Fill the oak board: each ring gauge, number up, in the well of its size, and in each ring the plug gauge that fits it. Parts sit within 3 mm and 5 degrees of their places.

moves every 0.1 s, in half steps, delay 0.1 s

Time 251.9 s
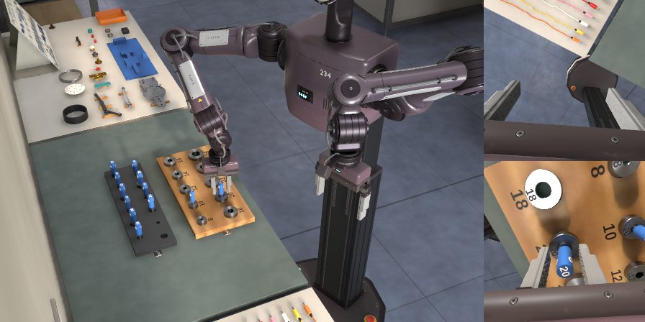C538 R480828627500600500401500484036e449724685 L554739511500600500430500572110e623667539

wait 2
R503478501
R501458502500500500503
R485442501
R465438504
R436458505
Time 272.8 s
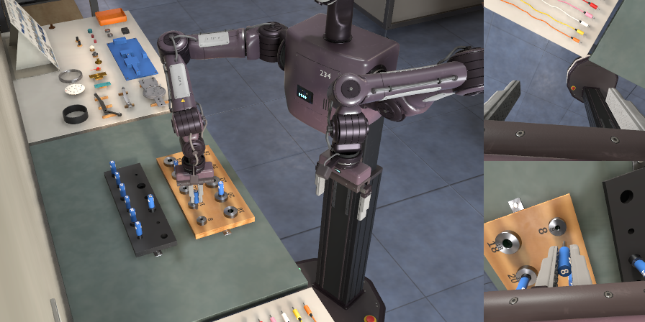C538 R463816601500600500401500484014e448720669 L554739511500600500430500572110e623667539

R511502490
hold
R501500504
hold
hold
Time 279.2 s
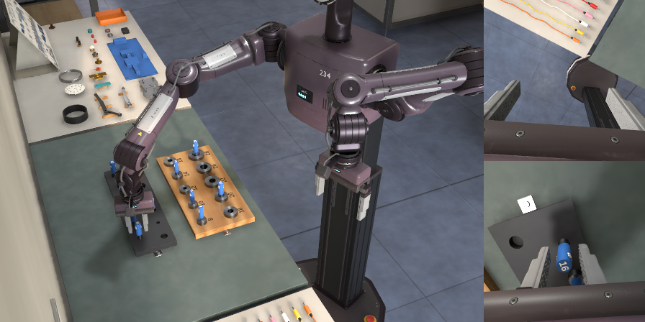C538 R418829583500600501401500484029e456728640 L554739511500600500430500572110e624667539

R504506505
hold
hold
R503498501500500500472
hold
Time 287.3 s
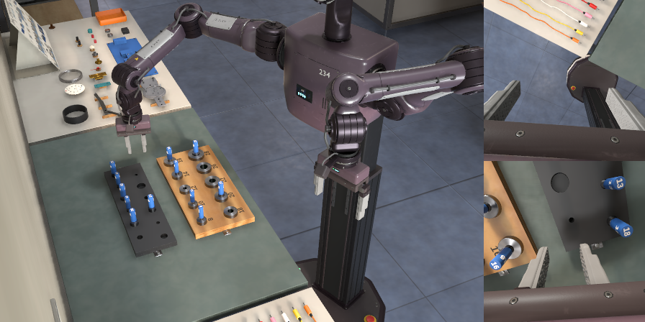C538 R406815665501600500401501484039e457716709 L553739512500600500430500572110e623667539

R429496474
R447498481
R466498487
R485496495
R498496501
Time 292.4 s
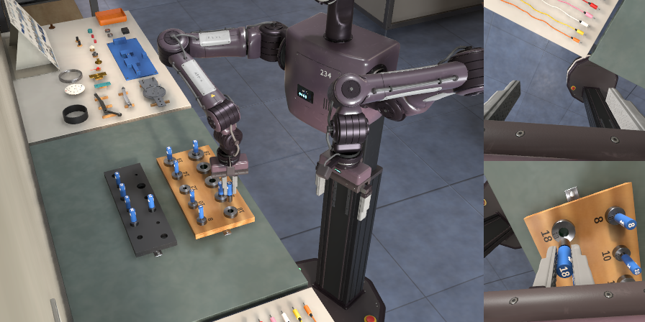C538 R488814608500600501401500484017e448716663 L554739511500600500430500572110e623667539

R501504504
hold
hold
hold
hold
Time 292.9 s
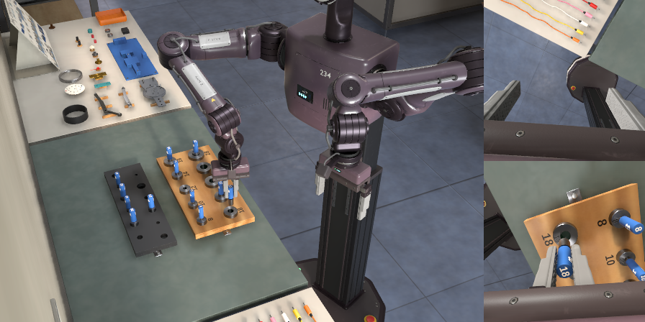C538 R488817608500600500401500484017e448717662 L554739512500600500430500572110e623667539

R499498503
R498500505
hold
hold
hold
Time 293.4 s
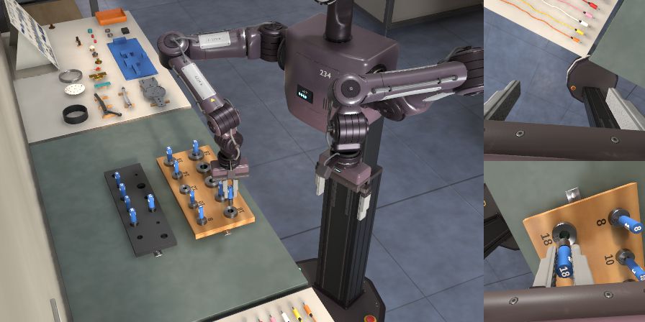C538 R488817608500600500401500484017e448717662 L554739511500600500430500572110e623667539

R502512499
R501524497
R500526500
R501524502
R501520502
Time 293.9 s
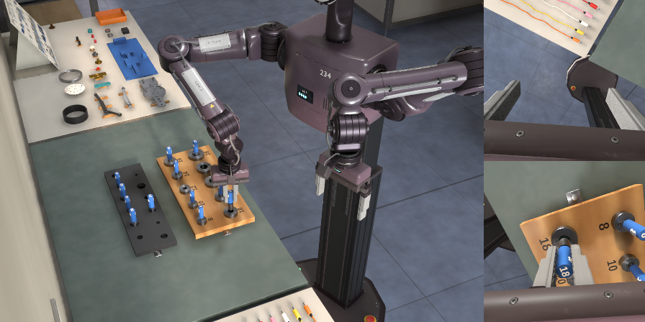C538 R488822608500600500401500484017e448720661 L554739511500600500430500572110e623667539

R501516504
hold
R501502502
hold
hold
R501506502
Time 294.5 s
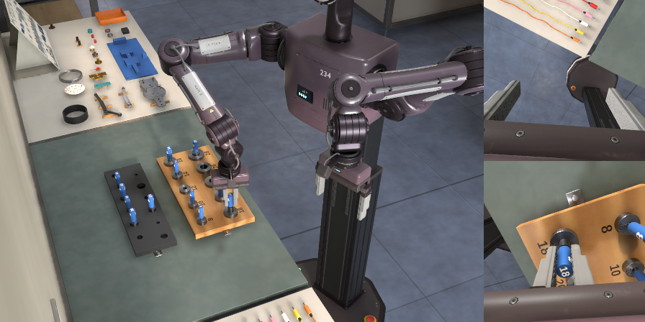C538 R488825608500600500401500484017e449722661 L554739511500600500430500572110e623667539

R501516502
R501516502
R501512502498500501519
hold
R501500502500500500500
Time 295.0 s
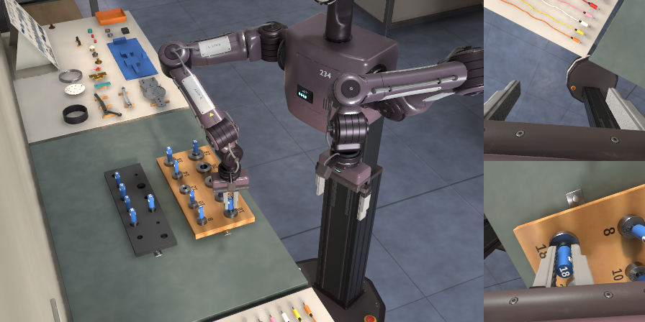C538 R488828608500600500401500484017e449724660 L554739511500600500430500572110e623667539

hold
hold
hold
hold
hold
R501478502
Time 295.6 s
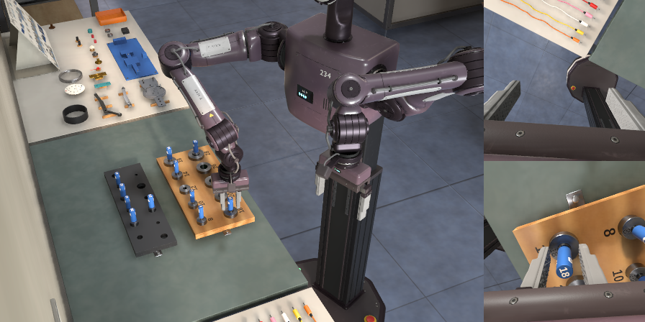C538 R488829608500600500401500484036e449724660 L554739511500600500430500572110e623667539

R498456501e496472506
R483442500500500500503e495462515
R463438498e492462526
R434458493e496474531
R409484489e497482529
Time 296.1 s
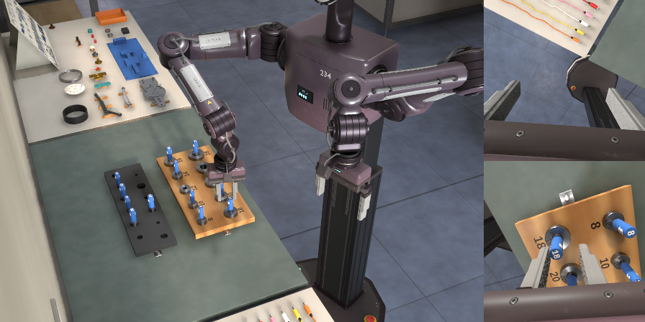C538 R484817607500600500401500484036e448717664 L554739511500600500430500572110e623667539

R399498491500500500503
R397500490
R399500489
R399498489
R401498488
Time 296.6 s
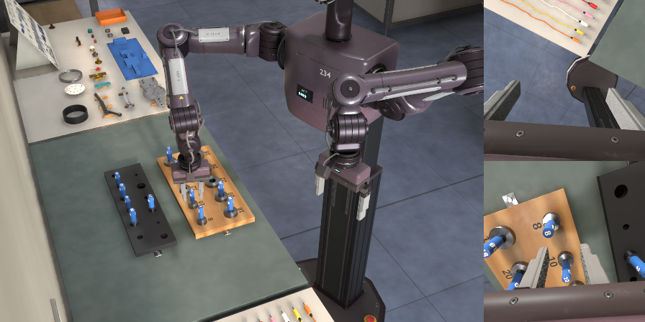C538 R456815604500600500401500484039e448714670 L554739511500600500430500572110e624667539

R401498488e501494478
R401498488e503494465
R401496488
R407498490
R416500491
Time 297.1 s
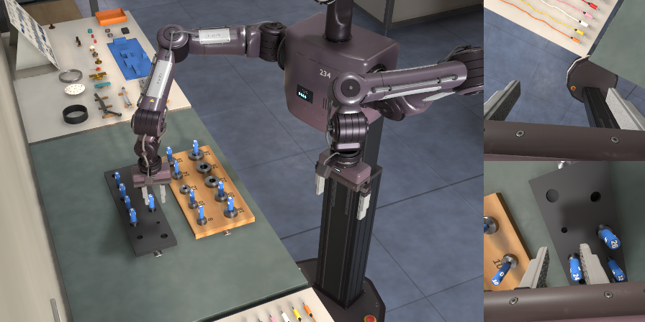C538 R428815600500600500401500484039e448713664 L554739512500600500430500572110e624667539

R436498493
R461498497
R483498500
hold
R501498504
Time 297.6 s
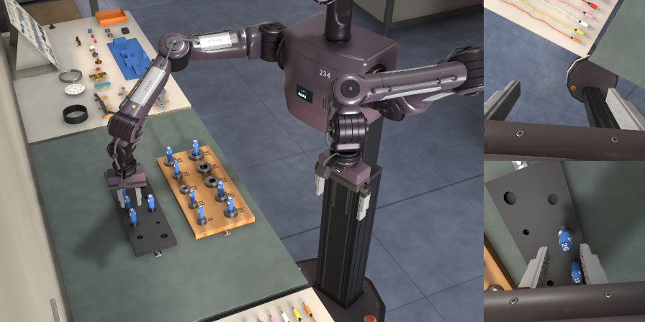C538 R412815598500600500401500484039e449715656 L554739511500600500430500572110e624667539

hold
R501502502500500500497
R501528502
R501556502
R501560504
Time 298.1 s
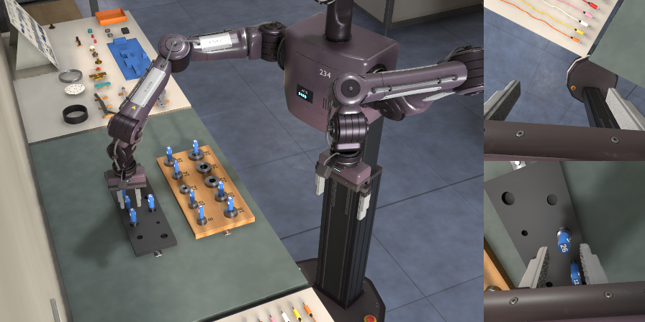C538 R412818598500600500401500484038e449717655 L554739512500600500430500572110e624667539

R501548504500500500492
R503532503
R503518501
R501506502
hold
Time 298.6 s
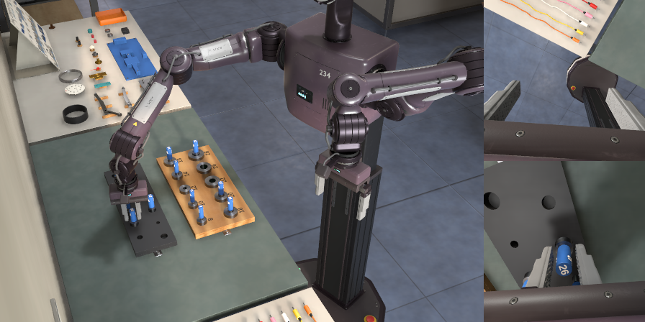C538 R412830598500600500401500484028e451724651 L554739512500600500430500572110e624667539

hold
R503498503498500501472
hold
hold
hold
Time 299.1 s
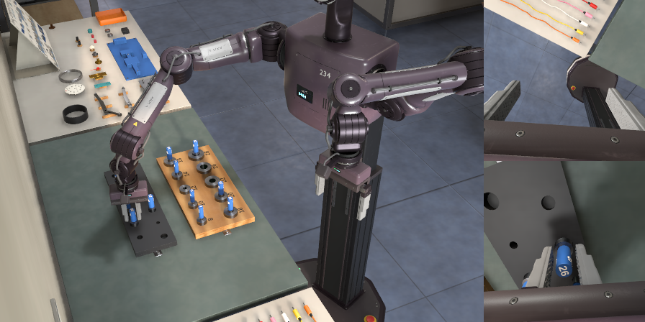C538 R412830598500600499401500484028e451724652 L554739512500600500430500572110e624667539

hold
hold
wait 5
R505498502
hold
R503498501
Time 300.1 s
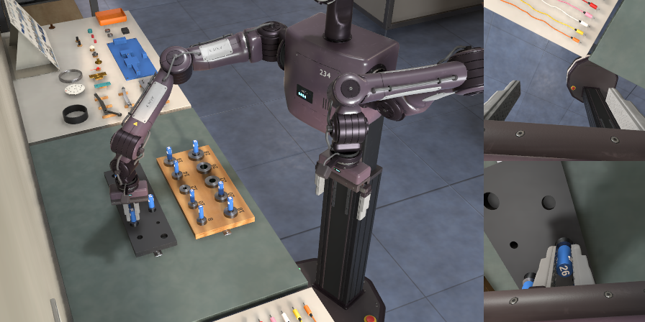C538 R412830598500600499401500484017e451724652 L554739512500600500430500572110e624667539

hold
R503494503
R503478503
R501456504e496474501
R503432503e494460508
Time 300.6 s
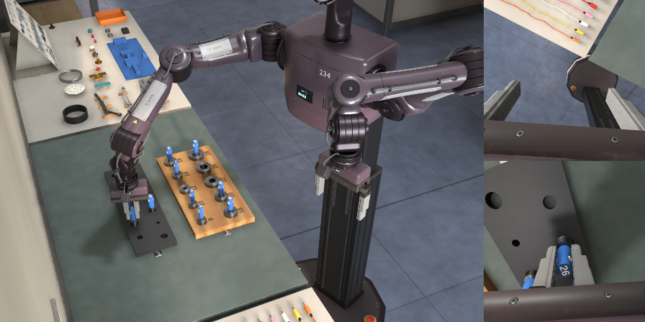C538 R412827598500600499401500484017e450723653 L554739511500600500430500572110e624667539

R510416511e493454524
R526424533e492456549
R543444557 Le491500499
R557472573e496484586
R562492580e502492584
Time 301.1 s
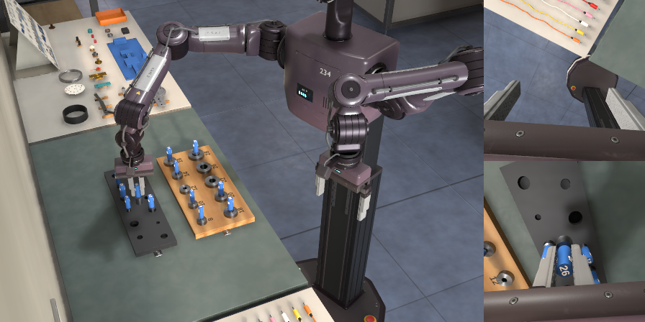C538 R419810607499600499401499484017e448712668 L554740511500600500430500572110e624667539

R562496580e508494582
R565500581
R566498579
R564498579
R565498581502500499500
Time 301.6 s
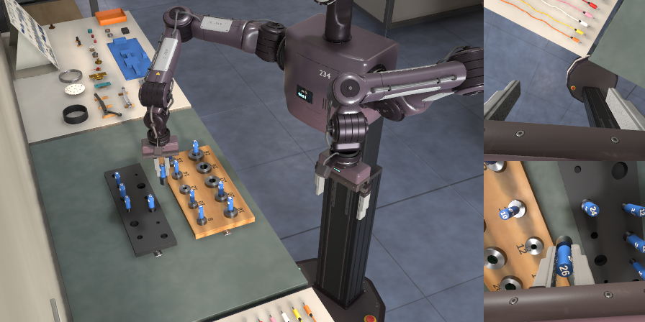C538 R436809629500600499401499484017e451711694 L554739512500600500430500572110e623667539

R565498581
R565500581
R565500581
R564498579
R563502576
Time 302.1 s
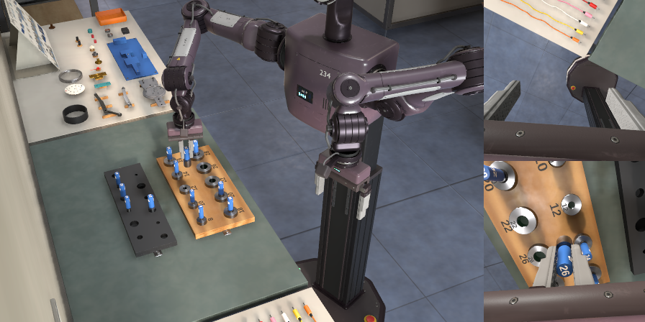C538 R454809652500600500401499484017e464717718 L554739512500600500430500572110e623667539

R554514564
R541524549e543502538
R523528530e521496518
R511526513e501492504
R503516503e494496496
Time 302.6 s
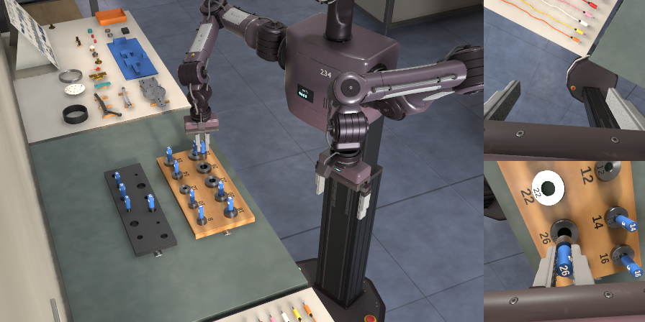C538 R464815665500600500401500484017e478720733 L554739512500600500430500572110e623667539

hold
hold
hold
R504512501
R504526499
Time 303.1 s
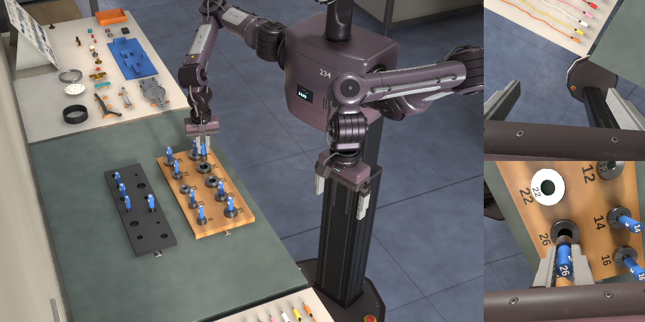C538 R464817665500600500401500484017e478719732 L554739512500600500430500572110e623667539

R501528497
R500522500
R503518501
R503514501
R503506501
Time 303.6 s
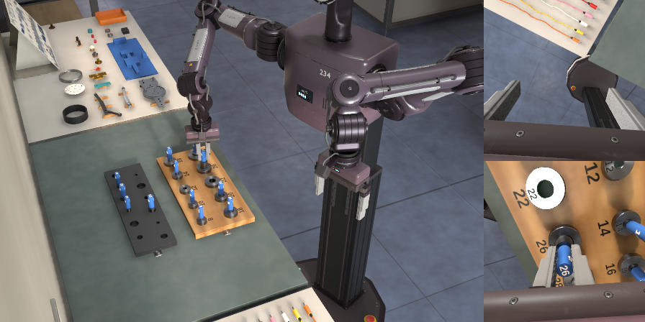C538 R464824665500600500401500484017e475719730 L553739512500600500430500572110e623667539

hold
hold
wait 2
R504498499
hold
hold
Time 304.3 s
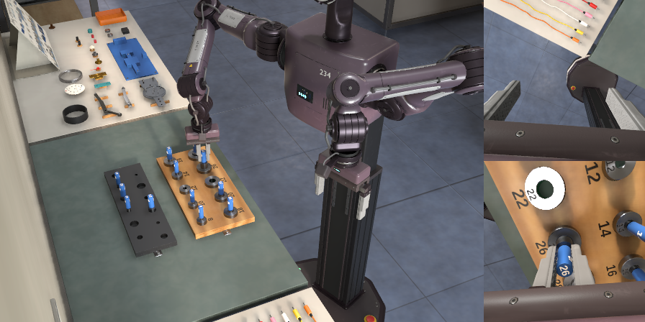C538 R465824665500600500401500484017e474719729 L553739512500600500430500572110e623667539

R504508499
R504516501
R504516501
R504512499500500500519
R504506499
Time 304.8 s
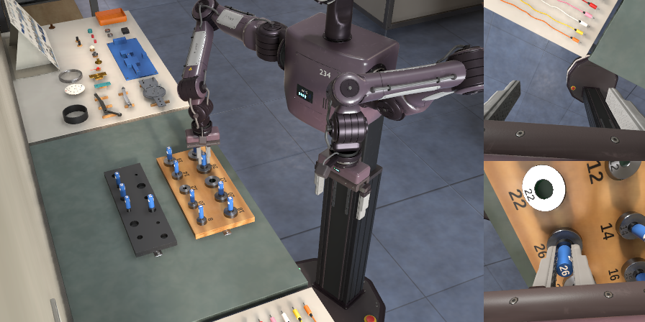C538 R465828665500600500401500484017e472719728 L553739512500600500430500572110e623667539

hold
hold
hold
hold
hold
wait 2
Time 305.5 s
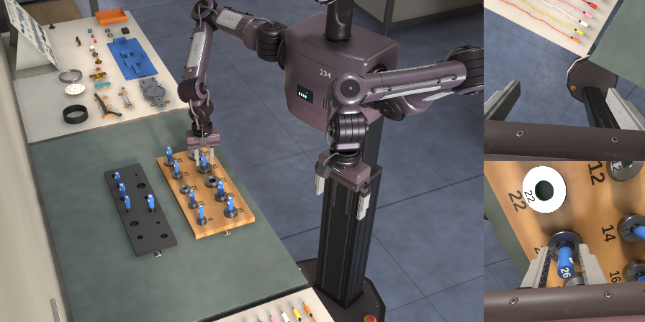C538 R465828665500600500401500484036e472719727 L554739512500600500430500572110e623667539

R503478501
R500458500
R487442492
R471438483
R444460469
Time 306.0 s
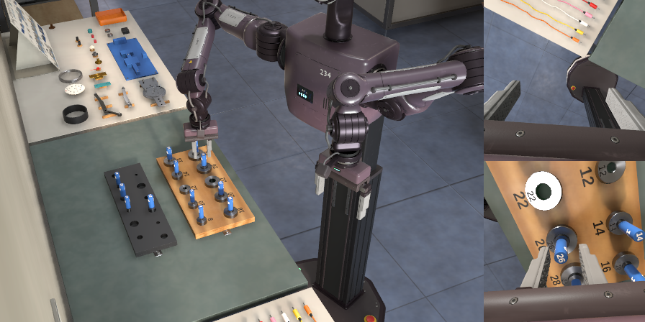C538 R462818663500600500401500484036e474719730 L554739512500600500430500572110e623667539

R423486455
R414496449
R413498450
R413498452
R416498453498500501500
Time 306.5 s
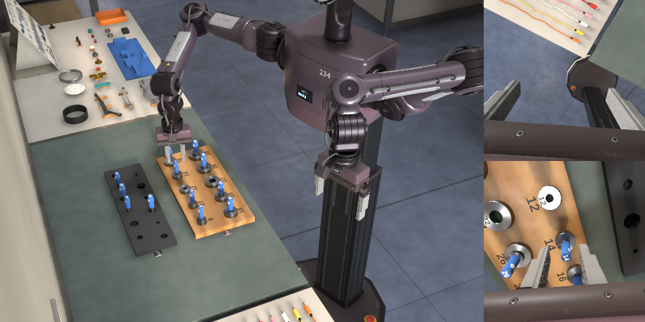C538 R440815651500600500401500484036e462718717 L553739511500600500430500572110e623667539

R417496451
R415496451e460492423
R415498451
R415498451
R423500455
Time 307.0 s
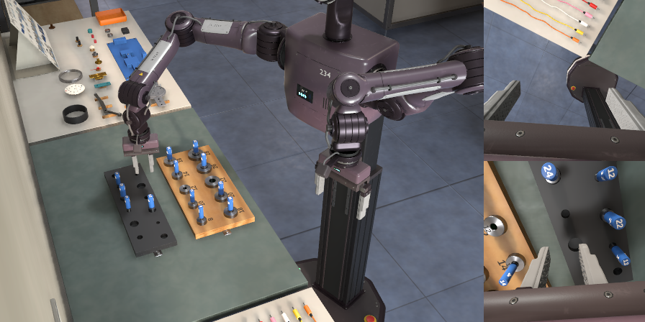C538 R415815637501600500401501484036e452717697 L554739512500600500430500572110e623667539

R431498461
R448496472
R466496482
R487496492
R499498498
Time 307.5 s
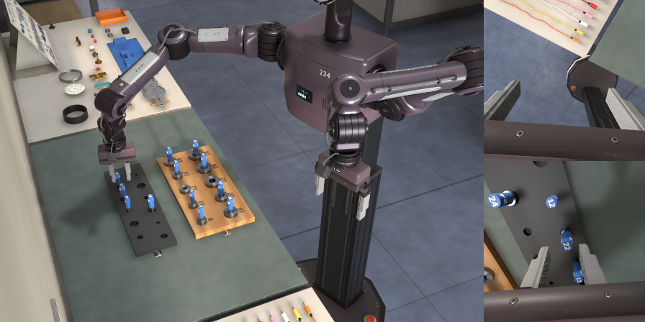C538 R400815628500600500401500484036e448718679 L554739512500600500430500572110e624667539

hold
hold
R501528502
R499558503
R499560503
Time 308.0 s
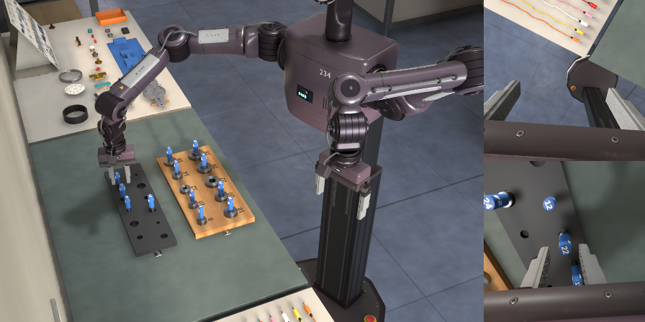C538 R400820628500600500401500484036e448720678 L554739512500600500430500572110e624667539

R501548502500500500492
R503532501
R503518501
R504506501
hold
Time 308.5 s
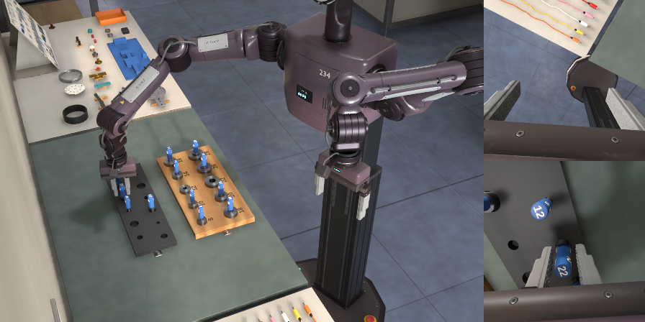C538 R399830628500600500401500484028e448726673 L554739512500600500430500572110e624667539

hold
R503498501500500500472
Re500496489
hold
hold
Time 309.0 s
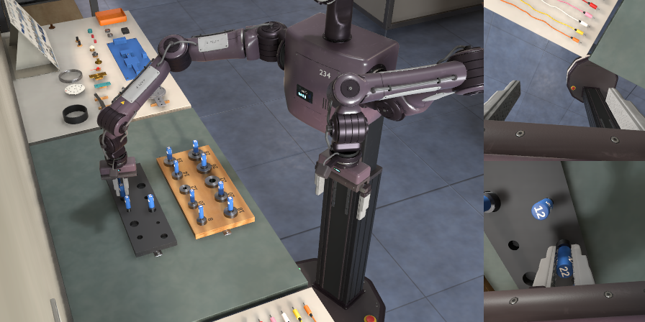C538 R399830628500600500401500484017e448725673 L554739512500600500430500572110e624667539

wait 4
R503498503
hold
hold
hold
R503476503
R505454502
R518436504
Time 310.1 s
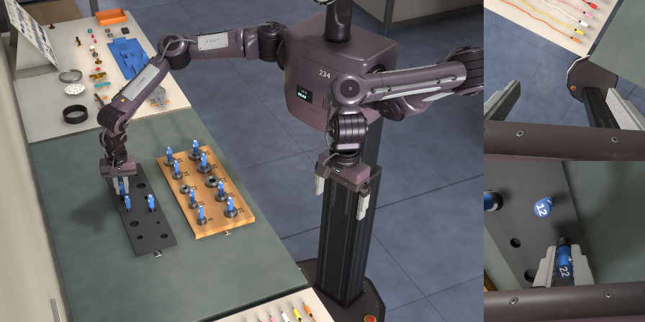C538 R399827628500600500401500484017e448724674 L553739512500600500430500572110e624667539

R537430510
R565450517
R593478523
R604494525e516492564
R605498527500500500500
